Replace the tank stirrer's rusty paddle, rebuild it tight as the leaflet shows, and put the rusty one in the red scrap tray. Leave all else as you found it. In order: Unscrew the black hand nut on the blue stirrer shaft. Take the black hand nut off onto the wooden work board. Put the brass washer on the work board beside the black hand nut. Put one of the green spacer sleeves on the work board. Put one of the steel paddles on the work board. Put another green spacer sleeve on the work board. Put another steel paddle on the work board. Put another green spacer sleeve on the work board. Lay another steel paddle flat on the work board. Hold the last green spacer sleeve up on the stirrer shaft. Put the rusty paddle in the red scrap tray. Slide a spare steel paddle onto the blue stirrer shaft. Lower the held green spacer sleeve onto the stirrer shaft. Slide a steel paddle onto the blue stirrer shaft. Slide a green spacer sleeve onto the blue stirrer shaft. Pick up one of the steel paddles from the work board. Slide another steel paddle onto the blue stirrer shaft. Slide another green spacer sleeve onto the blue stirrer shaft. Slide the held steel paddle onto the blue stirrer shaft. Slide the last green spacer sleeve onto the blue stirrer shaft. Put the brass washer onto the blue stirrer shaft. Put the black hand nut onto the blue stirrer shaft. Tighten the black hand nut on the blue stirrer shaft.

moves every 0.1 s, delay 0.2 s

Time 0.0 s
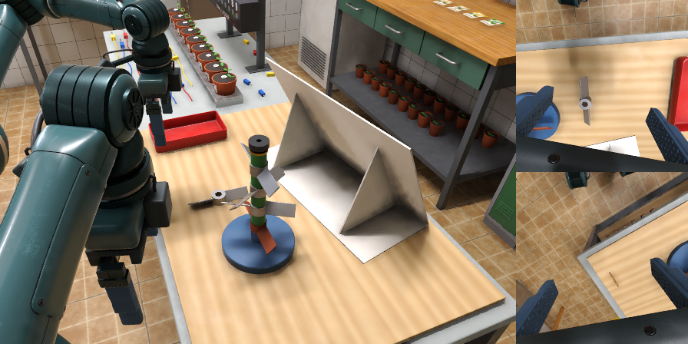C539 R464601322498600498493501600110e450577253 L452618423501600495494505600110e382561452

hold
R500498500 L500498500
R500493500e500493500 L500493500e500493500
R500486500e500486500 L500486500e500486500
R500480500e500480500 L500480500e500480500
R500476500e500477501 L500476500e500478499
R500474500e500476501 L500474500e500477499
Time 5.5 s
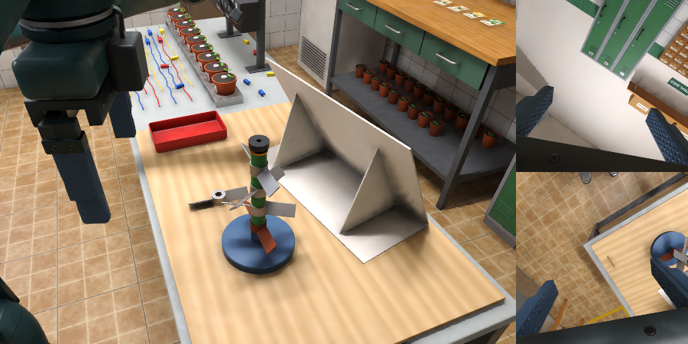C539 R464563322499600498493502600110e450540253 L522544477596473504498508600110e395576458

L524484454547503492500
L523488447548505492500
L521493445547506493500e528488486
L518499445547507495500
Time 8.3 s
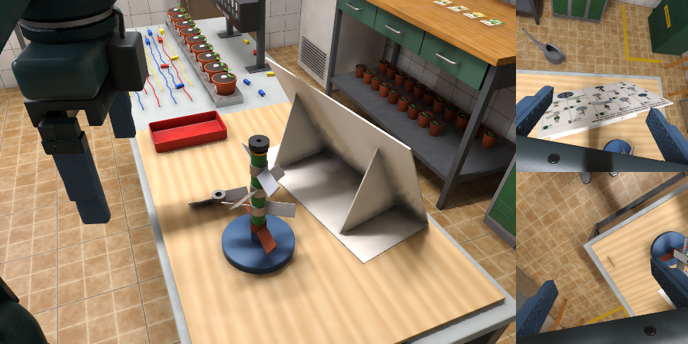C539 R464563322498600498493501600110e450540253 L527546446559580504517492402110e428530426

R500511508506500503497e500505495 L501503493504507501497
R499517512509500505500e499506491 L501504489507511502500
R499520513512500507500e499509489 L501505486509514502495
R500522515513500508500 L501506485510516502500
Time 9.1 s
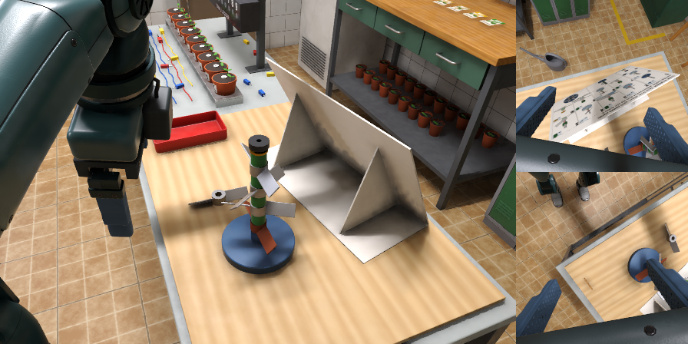C539 R464576332481594527497472596102e451550248 L527551436556583501481514403101e429531425

R500518515513503508496 L499506486509516502500
R501519514513503509500 L499507485509517502500
R502518514512504509500 L499507484509517503496
R502516514512505509500 L498508486509517503500
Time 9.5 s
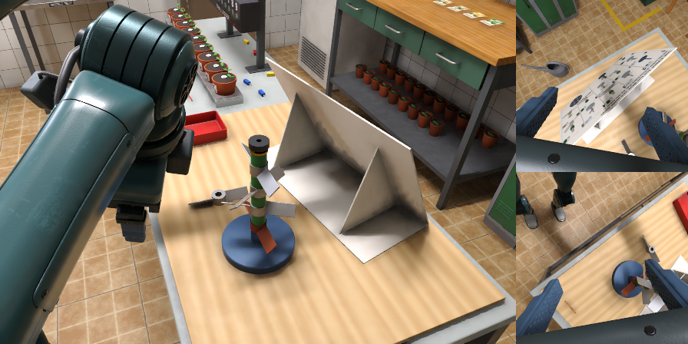C539 R465583338472586542504457590098e452561246 L526553432554584499461524411100e429532426

R502515514512505509496 L497508486508517502500
R503515513511505509500 L497508486508517502500
R503514513511506509500 L497507486508517502496
R502514513511506509500 L497508486508517502500
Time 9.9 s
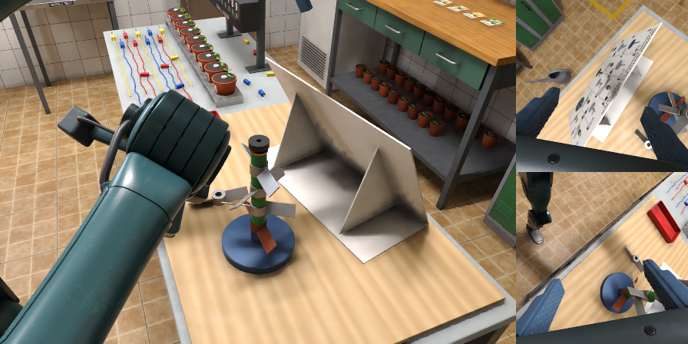C539 R466589344465574558517444581094e451572245 L525556426551586497440533427096e430533425

R500514512510506509496e494520496 L497508487508517502500
R501513512510507509500 L497508487508517502500
R502513512510508509500 L496508486507517502496
R503513512510508510500 L496508486507517502500
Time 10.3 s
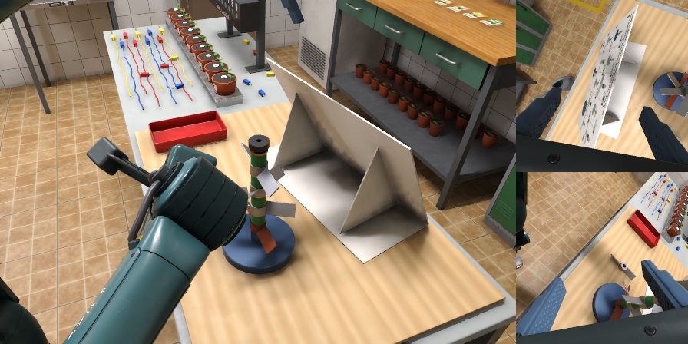C539 R467593349462559571532436570090e448580244 L524560421547588495423538449092e430533425

R503511512509507510496 L496507487507517502500
R503511512509508509500 L496507487507517502500
R504511512509509509500 L496509487507518503496
R504510511508509510500 L496510487507518503500
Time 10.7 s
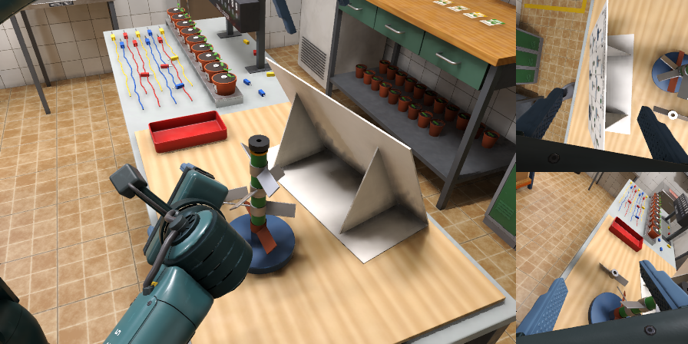C539 R469598354464543583549433556086e445590244 L522563416543590493412540474088e431534425

R505509511508509510496 L495510486507518502500
R505510511508510509500 L494509487507518502500
R505510510507510509500 L494508488506517502496
R505509509507510510500 L494507488506517502500
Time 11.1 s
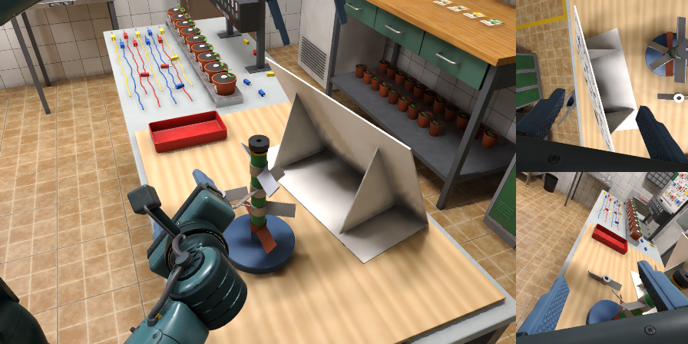C539 R472603359472526592566436538082e441598245 L520567410537592492408538506081e432535425

R506508509507510510496 L494508488506518502500
R506507510506511510500 L493508489506518503500
R506507510506511509500 L492509489505518503496
R506507509505511509500 L492509489505518503500
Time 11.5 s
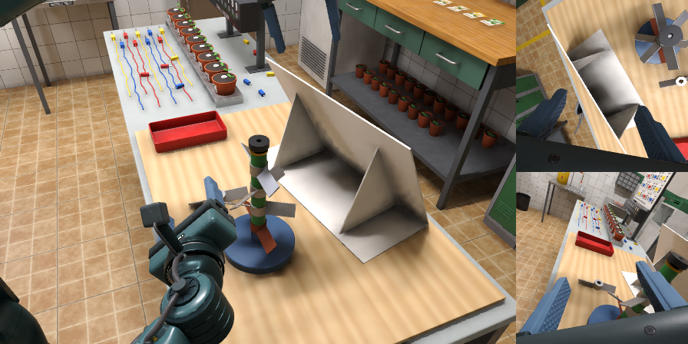C539 R475605362482515597578442524078e437605246 L518570406533594491411534529080e432536424

R507508508505511509496 L493510489505518502500
R507508508505511510500 L493509488505518502500
R507508508504511510500 L493508490505518503496
R507506509504512509500 L491508490505519503500
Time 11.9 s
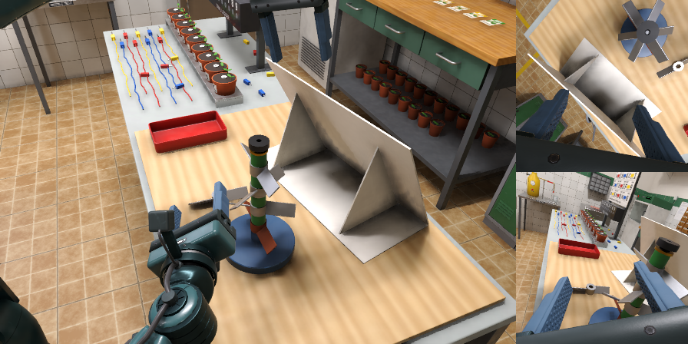C539 R478609365496506600588453507074e433611247 L515574402527596491421528554076e433537424

R507506508503512509496 L490509490504519503500
R507506507503512509500 L490509491504518503500
R508507506503512509500 L491509491504518503496
R507508506502512509500 L492508491504518503500e500499499
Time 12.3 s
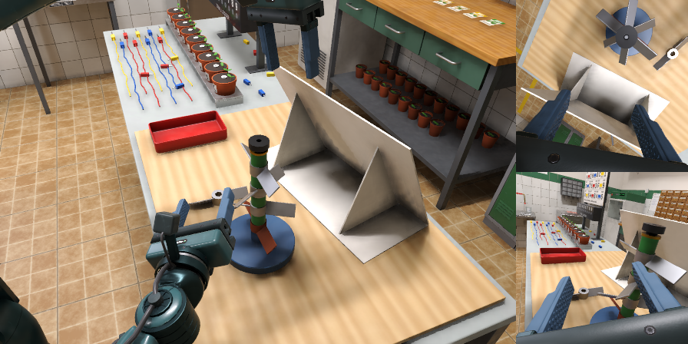C539 R482611368513502599593465489070e431614249 L512577398520597490437520575072e433538424

R508507506502512510496 L491508490503518503500
R507507506501513509500 L491507490503518503500
R507507507501513509500 L491509491503519503496
R508505505500513509500 L491509492503518503500
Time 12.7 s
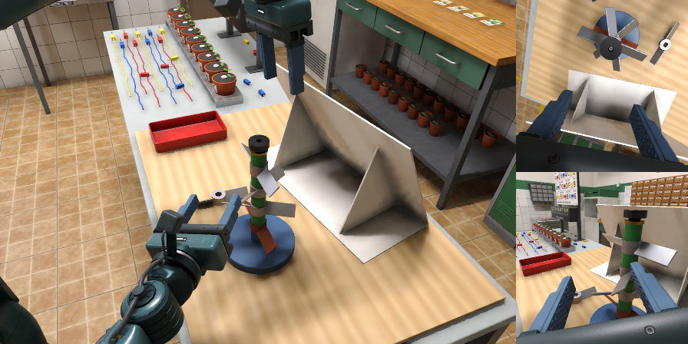C539 R485615371532502595593480469066e434611249 L508581393513599491462513592065e434538424

R507505505500512509497 L490510492503518503500
R508505505499513509500 L489509492503519503500
R508506505499513509500 L488509492503519504496
R509505505498513508500 L488508493502518504500
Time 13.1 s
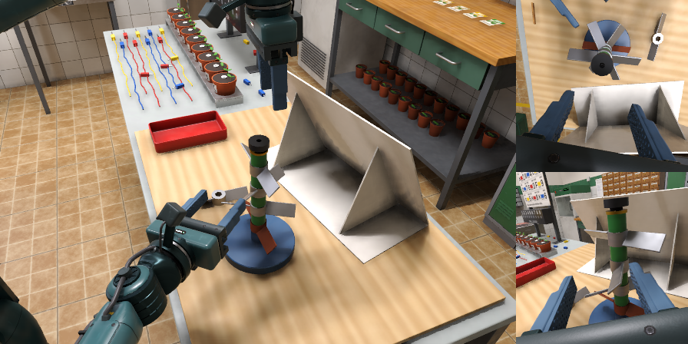C539 R489618372546507589589491455063e443599252 L505584390508599493484508598064e434540424

R507506504498512508497 L489508494502517504500
R505504503498509506500 L491506496501513503500
R503503502499506504500 L494504496501509502500
hold
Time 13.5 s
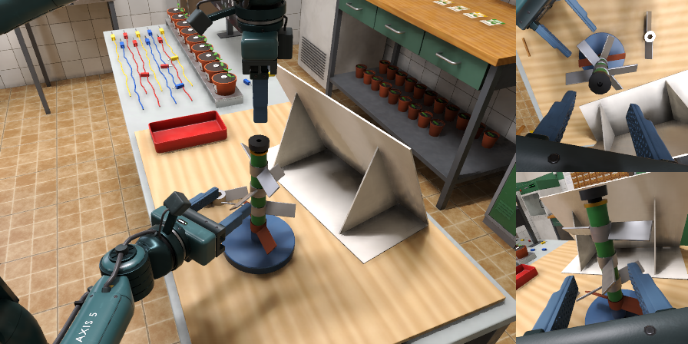C539 R492620373560515579580499440060e447595258 L500588387500600495510505599060e434541424

R501500500500501501500
L500500500500500500500
hold
R500500501500500500503 L500501500500500500503
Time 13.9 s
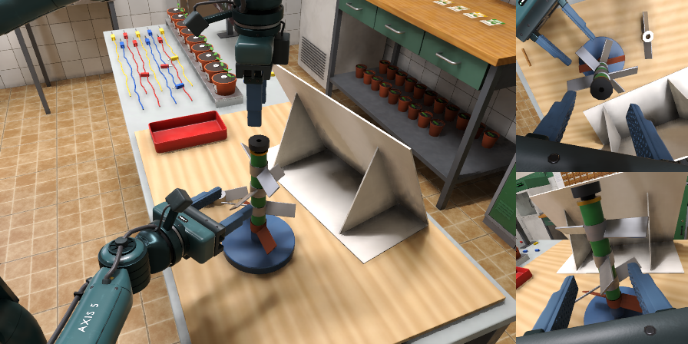C539 R492621373561516578579500438060e447594259 L500588387500600495512505599060e435541424

R502501503 L501503500500499500500
R505502506500500500493 L501507500500497500492
R508502509 L501511501500496500500
R511502510500500500490 L501514502500495500495
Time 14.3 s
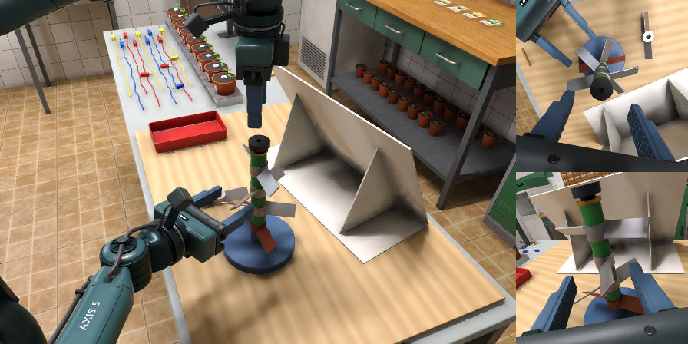C539 R494621375561516578579500438059e447594260 L500590386500600495509505599055e435542424

R511503512 L501516501500494500500
R510504513500500500497 L502517500500493500497
R510504513 L501517500500494500500
R511503513500500500497 L501516500500494500497
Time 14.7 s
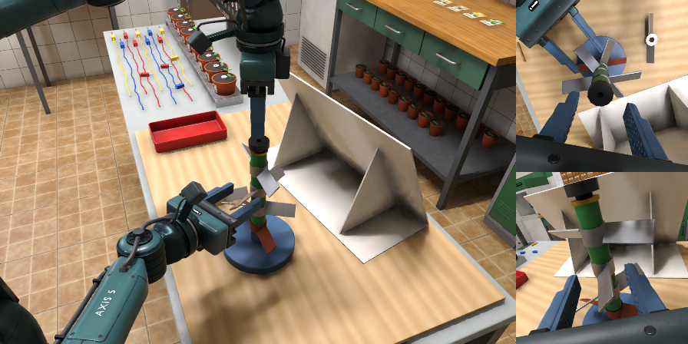C539 R497622379561516578579500438050e448595266 L500596387500600495502505600050e435545425

R511502513 L501515500500494500500
R510502512 L501514499500494500500
R508502508 L501511500500496500500
R504502506 L500507500500497500500
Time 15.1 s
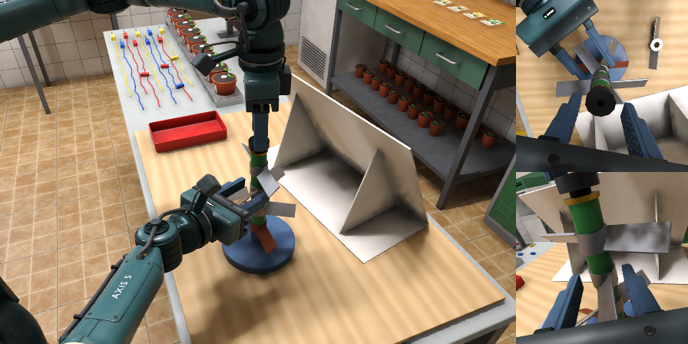C539 R503623385561516578579500439047e448596272 L501603387501600495492505600047e435548425

R502501503 L500504500
R500500501500500500503 L500501500500500500503
L500500500500500500500
L500499500500500500496
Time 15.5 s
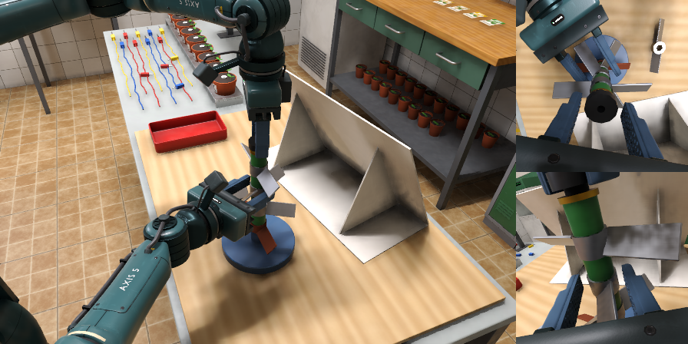C539 R503624386561516578579500438047e447596274 L501604387501600495490505599050e436549425

R500500500500500500496
L500500500
hold
hold
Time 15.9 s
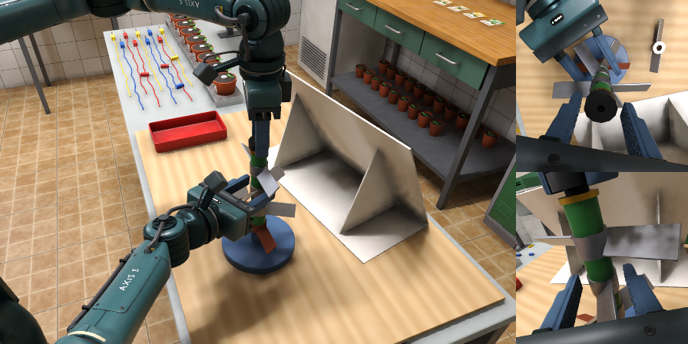C539 R503624386561516578579500438046e447596274 L501604387501600495490505599046e436549425

R501501500500500500494 L499500499500500500496
R502501499500500500489 L498500498
hold
hold
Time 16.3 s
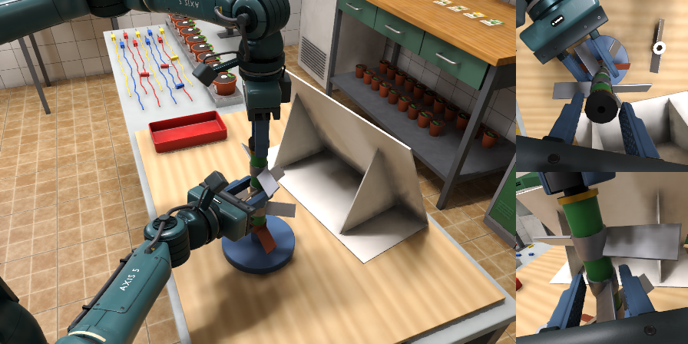C539 R504624386561516578579500438035e447596274 L500604387501600495490505599042e436549425

hold
R500500500500500500465 L500500500500500500496
hold
hold
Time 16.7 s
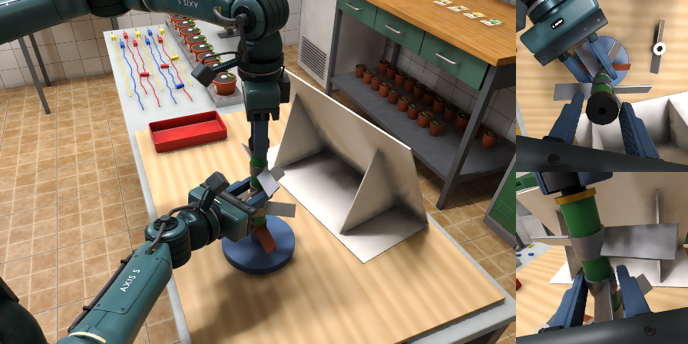C539 R504624386561516578579500439033e447596274 L500604387501600495490505599038e435548425

hold
L501500500500500500462
hold
hold
hold
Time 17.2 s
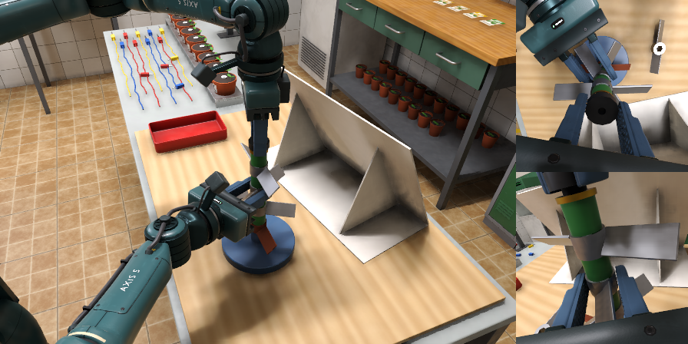C539 R504624386561516578579500439033e447596274 L500604387501600495490505599034e436549425

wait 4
L501500500500496499500e499496500
L501500500500492499500
L501500500500488500500
L501500500500485500500
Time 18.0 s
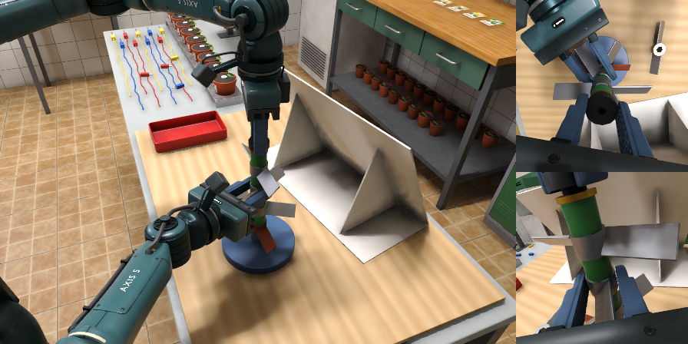C539 R504624386561516578579500439033e447596274 L500604387501600496483505598033e435548425

L501500500500480500500
L501501500500474500500
L501501500500468500500
L500501501500463500500
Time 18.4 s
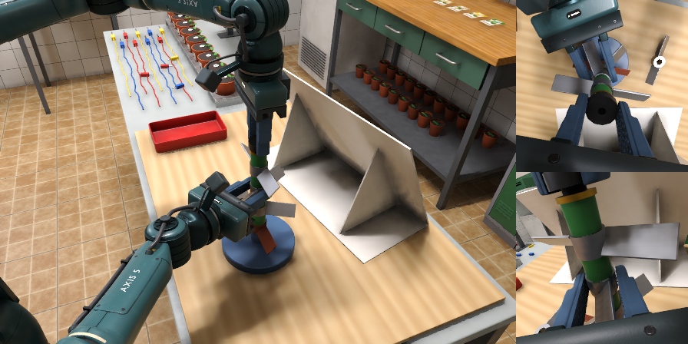C539 R504624386560516578579501439033e447596274 L500604387502600496459505591033e435547425

L500501501500458499500
L500501501500454500500
L500501500500453500500e499495499
L500501500500453500500
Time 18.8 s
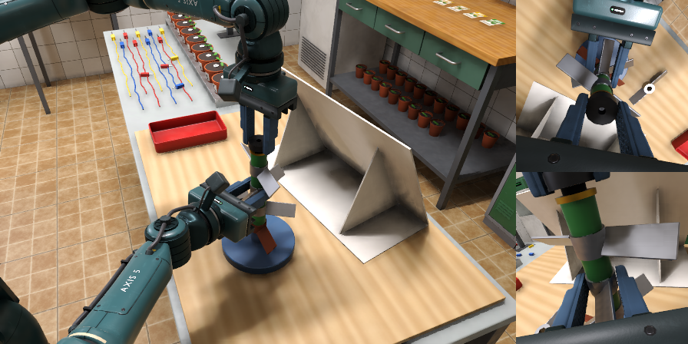C539 R504624386560516578579501439033e447596274 L498604387504600498411505545033e435547425

L500501500500453500500
L500501500500452500500
L500501500500452500500
L500501499500452500500
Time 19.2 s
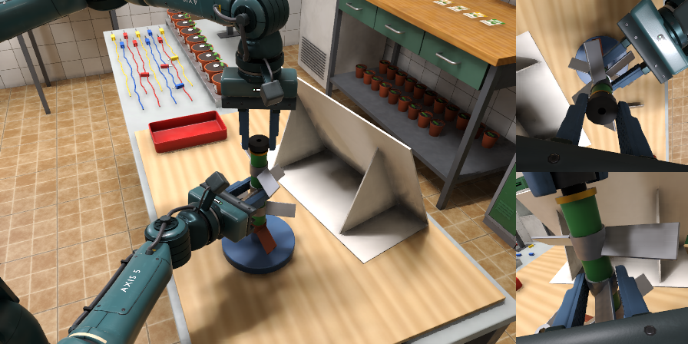C539 R504624386560516578579501439033e448596274 L497604386504600501402505480033e435545424

L500501499500451500500
L500501499500451500500e500493498
L500501500500451500500
L500501500500452500500
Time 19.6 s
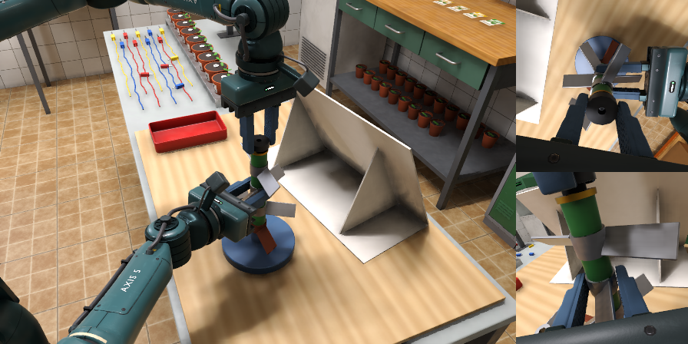C539 R504624386560516578579501439033e448596274 L497604385503600504437505422033e435543424

L500501500500453500500
L500501500500453500500
L499501500500452500500
L499501500500452500500
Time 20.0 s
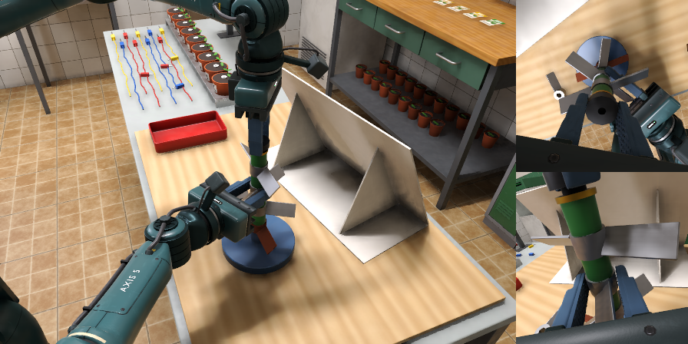C539 R504624386561516578579501439033e447596274 L497604384500600505491505401033e435542424

L499501500500453501500
L500501500500452501500e500493496
L500501500500452500500
L500501500500452500500
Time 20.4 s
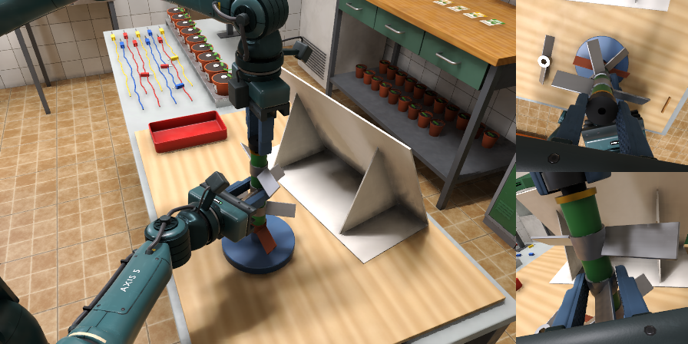C539 R504624386561516578579501439033e447596274 L499604383497600504556505418033e434540423

L500502499500453500500
L500502499500453500500
L500502499500453500500
L500502499500453500500
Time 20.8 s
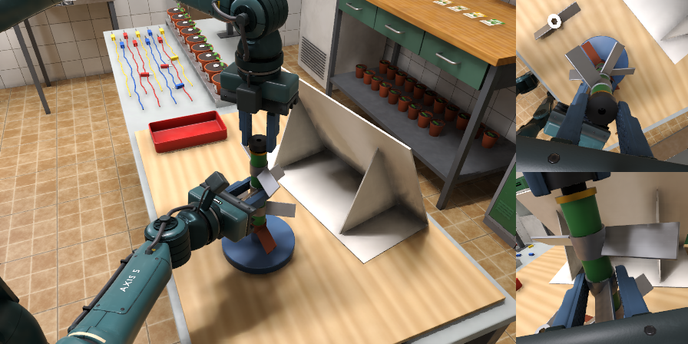C539 R504624386561516578579500438033e447596274 L500604383495600501598505481033e434538422

L500502499500453500500
L500502498500454500500e500493495
L501502498500464500500
L501502498499476500500
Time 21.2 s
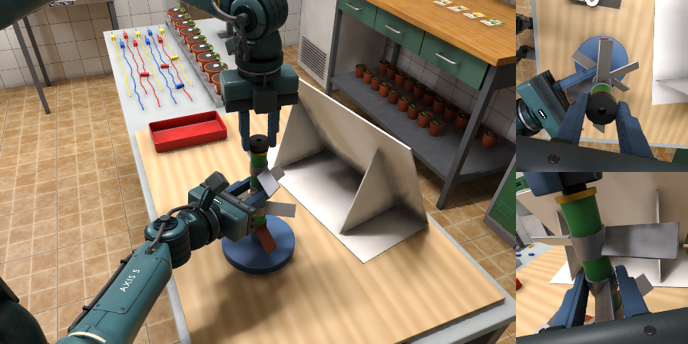C539 R504624386561516578579500438033e447596274 L501604384496600498592504538033e434535421

L501502498499487500500
hold
hold
L501502498500501500514
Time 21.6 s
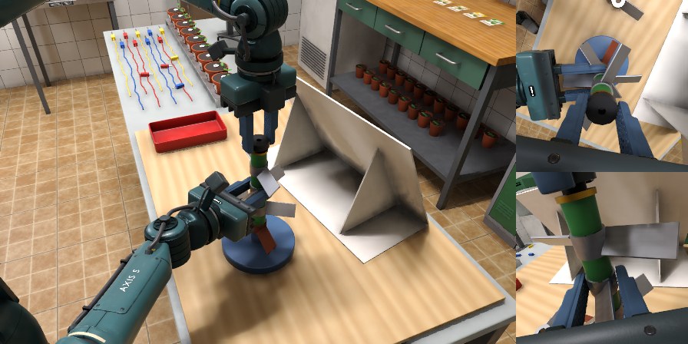C539 R504624386561516578579500438033e447596274 L501604385496600497581505559033e434534420

L501502498500501500513
hold
hold
L500499500500501500500
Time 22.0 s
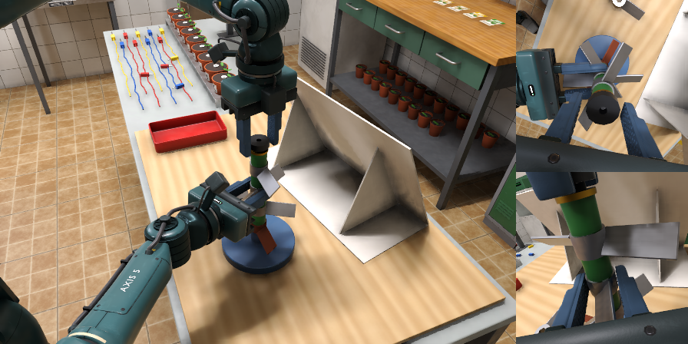C539 R504624386561516578579501439033e447596274 L501604384496600497581505558046e434535420

L501498501500508500500
L501498501500516500500
L500499501500521500500
L500500500500526500500
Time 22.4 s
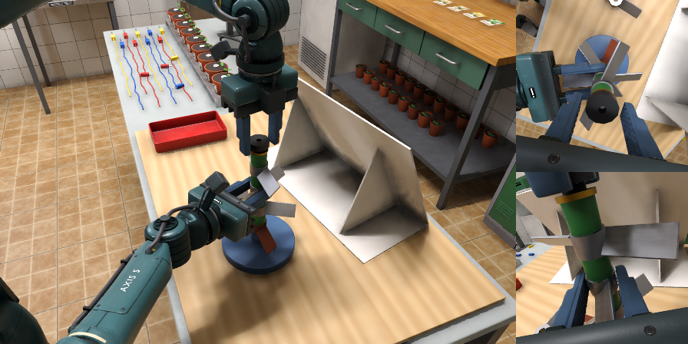C539 R504624386561516578579501439033e447596274 L501604384496600498587505549046e434535420

L500501500500538500500
L501500500500548500500
L500500500500553500500
L500500500500554500500
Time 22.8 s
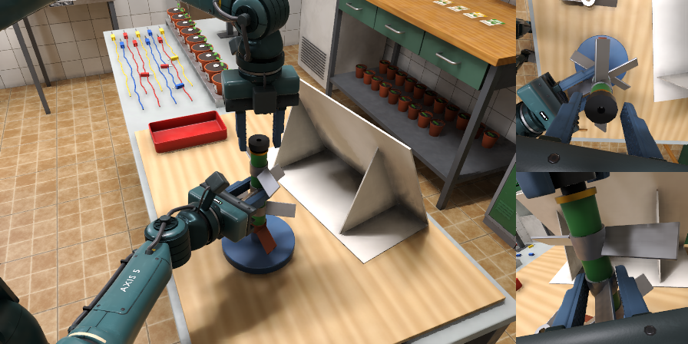C539 R504624386561516578579501439033e447596274 L501603383495600500599505489046e434537422

L500501500500555500500e500504502
L500500500500555500500
L500500500500555500500
L501500501500555500500
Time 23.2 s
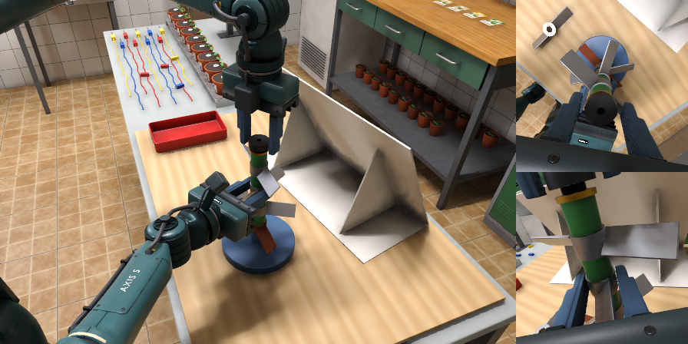C539 R504624386561516578579501439033e447596274 L499604383496600503569505428046e434539423

L501500500500555500500
L500500500500555500500
L499501500500554500500
L500500500500554500500e500502501
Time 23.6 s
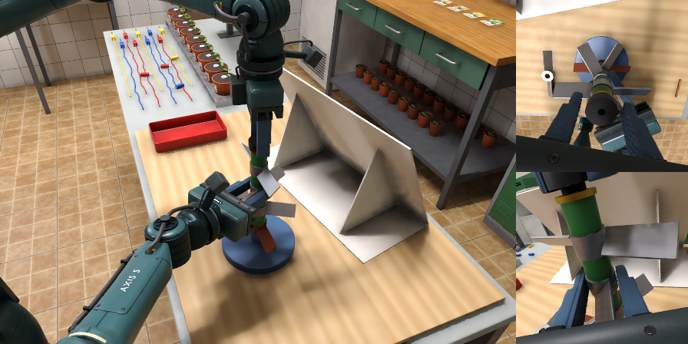C539 R504624386561516578579501439033e447596274 L498604384500600505497505400046e435542423

L500500500500555500500
L500500499500555500500
L500500500500555500500
L500500500500554500500
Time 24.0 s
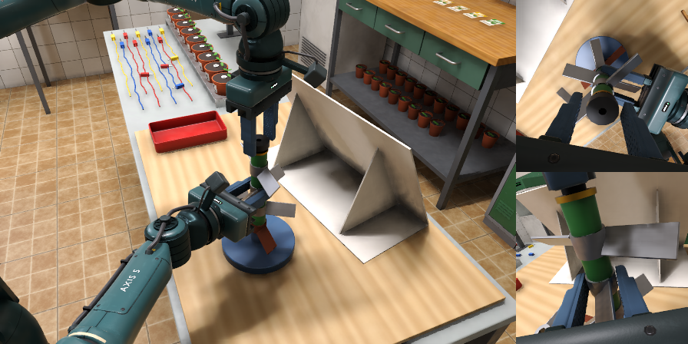C539 R504624386561516578579501439033e447596274 L497604385503600504427505432046e435544424

L500500501500555500500
L500501501500555500500
L500500500500555500500e500501500
L500500499500554500500
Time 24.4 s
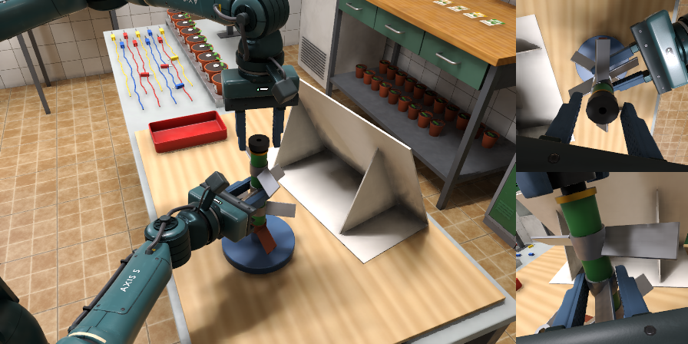C539 R504624386561516578579501438033e447596274 L498604387505600500401505514046e435546425

L500499499500555500500
L500500500500555500500
L500500500500555500500
L500501500500552500500
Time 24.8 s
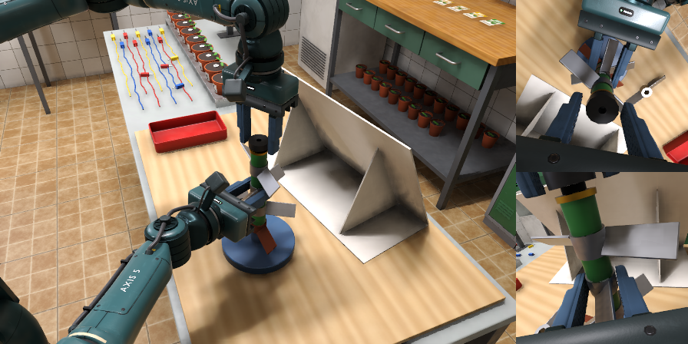C539 R504624386561516578579500438033e448596274 L499603387504600496441505581046e435547425

L500501500500541500500
L500501500500527500500
L500500499500513500500
hold
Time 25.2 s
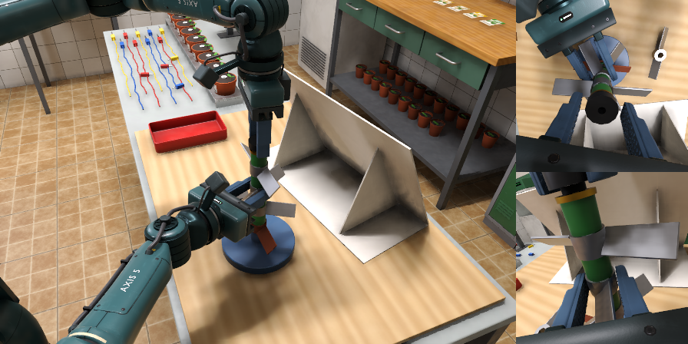C539 R504624386561516578579500438033e448596274 L500604387501600495486505599046e435549425

hold
L501500500500500500460
L501500500500500500460
L500500500500500500460
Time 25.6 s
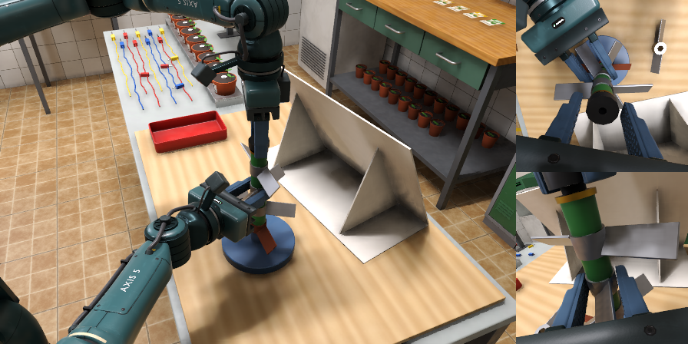C539 R504624386561516578579500438033e448596274 L500604387501600495490505599043e435549425

L500501500500500500464
hold
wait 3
L500501500500490500500e500496499
L500501500500477500500
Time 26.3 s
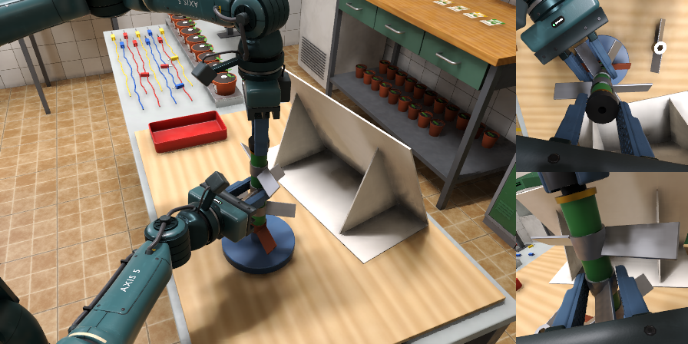C539 R504624386561516578579500438033e448596274 L501604387501600495490505599035e435549425

L500501500500464500500
L500501500500454500500
L501501500500449500500
L501501500500448500500
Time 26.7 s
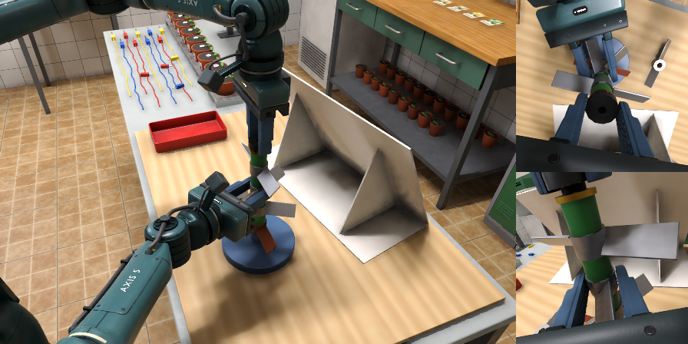C539 R504624386561516578579500438033e448596274 L500604387503600496446505584035e435547425

L501501499500448500500
L500501499500448500500e500494499
L500501499500448500500
L501501499500448500500
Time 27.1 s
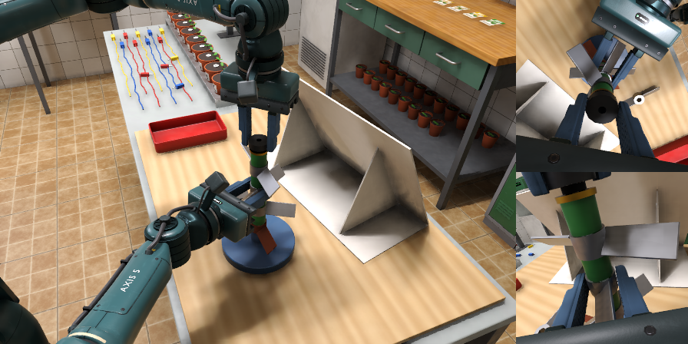C539 R504624386561516578579500438033e447596274 L498604387505600499403505524035e435546425

L501501499500448500500
L501500499500448500500
L501500499500448500500
L501500499500448500500e499493498
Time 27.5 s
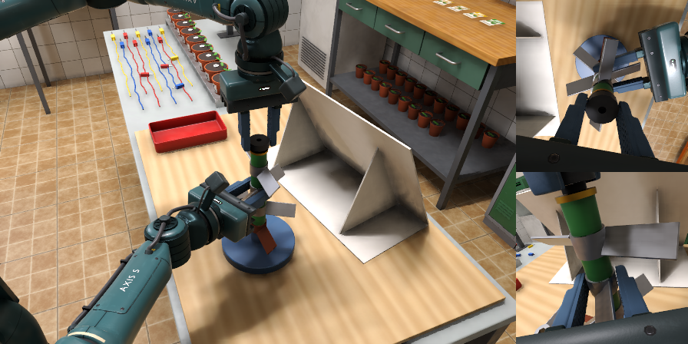C539 R504624386561516578579500438033e447596274 L497604386504600503413505451035e435544424

L501500499500448500500
L501500499500447500500
L501499499500447500500
L501499499500448500500
